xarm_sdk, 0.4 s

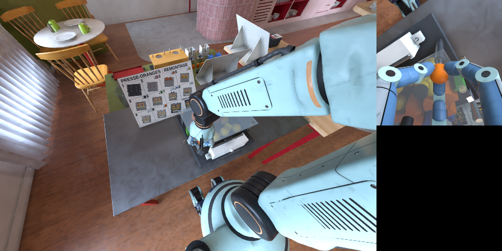R 233 46 989, 0 -1 -100, 86 51 0, 16, tips 0 -16 145, 14 8 144, -14 8 145. Base. Camera 38 183 1488, 49 -21 -85, -38 -92 0
arm.set_servo_cartesian([233.2, 45.9, 988.8, -179.7, 0.3, 120.8])
arm.set_gripper_position(97)
arm.move_thumb(0.0, -16.0, 144.7)
arm.move_index(13.8, 8.4, 144.4)
arm.move_middle(-14.1, 8.1, 145.3)
base.move(0.0, 0.0, 0.0)

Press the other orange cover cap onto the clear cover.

arm.set_servo_cartesian([233.4, 45.7, 983.3, -179.8, 0.3, 120.7])
arm.set_gripper_position(7)
arm.move_thumb(-1.0, -1.0, 136.8)
arm.move_index(-9.3, -0.4, 130.4)
arm.move_middle(10.8, -5.0, 128.3)
base.move(0.0, 0.1, 0.0)
